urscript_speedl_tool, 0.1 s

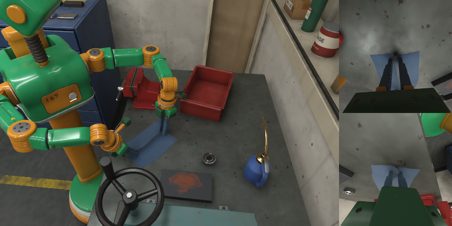R -143 755 523, 32 89 33, -71 0 70, 14. L -32 756 633, -12 99 -12, 69 0 -72, 15. Camera 771, 0 72 70, 100 0 0

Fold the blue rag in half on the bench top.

speedl(in_tool([0.000, 0.000, 0.000, 0.00, -0.04, 0.00]), a=5) # right
rq_move(218) # right
speedl(in_tool([0.000, 0.000, 0.000, 0.00, 0.00, 0.00]), a=5) # left
rq_move(223) # left
